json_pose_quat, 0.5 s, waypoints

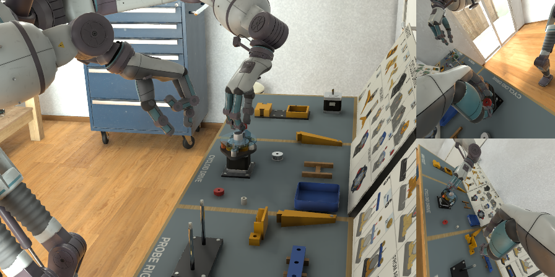R 618 -332 254, 32 -7 -95, 73 65 19, 10, tips 21 36 153, 24 79 155, 9 55 93. L 682 59 117, 1 -1 -100, 34 94 0, 27, tips 21 -34 153, 34 -82 154, 9 -81 154. Base. Camera 950 -1467 691, -21 90 -37, 98 22 -4
{"right": {"position": [0.618, -0.332, 0.254], "rotation": [0.161, 0.414, 0.895, 0.034], "gripper": 0.010, "thumb": [0.021, 0.036, 0.153], "index": [0.024, 0.079, 0.155], "middle": [0.009, 0.055, 0.093]}, "left": {"position": [0.682, 0.059, 0.117], "rotation": [0.003, 0.170, 0.985, -0.003], "gripper": 0.027, "thumb": [0.021, -0.034, 0.153], "index": [0.034, -0.082, 0.154], "middle": [0.009, -0.081, 0.154]}, "base": [0.000, 0.000, 0.000]}

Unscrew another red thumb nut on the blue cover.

{"right": {"position": [0.618, -0.333, 0.254], "rotation": [0.161, 0.414, 0.895, 0.035], "thumb": [0.021, 0.036, 0.154], "index": [0.024, 0.080, 0.155]}, "left": {"position": [0.683, 0.058, 0.116], "rotation": [-0.001, 0.658, 0.753, 0.002], "thumb": [0.022, -0.034, 0.153], "index": [0.034, -0.081, 0.154]}}
